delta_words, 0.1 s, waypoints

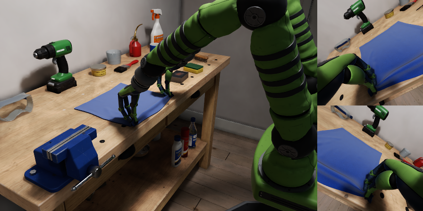R 41 509 1147, 3 100 -2, -86 4 51, 0, tips 13 28 146, 24 42 143, 5 44 144. L -92 509 912, 3 100 -2, 86 -4 -50, 0, tips 15 -26 147, 24 -41 143, 7 -42 144. Camera 1414, 0 45 90, 100 -1 0

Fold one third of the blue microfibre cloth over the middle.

R right 36 up 13 near 22 tipaway 0t504533496i493485491m500490494 L right 36 up 13 near 22 tipaway 0 close 1t502466496i494515491m498512494
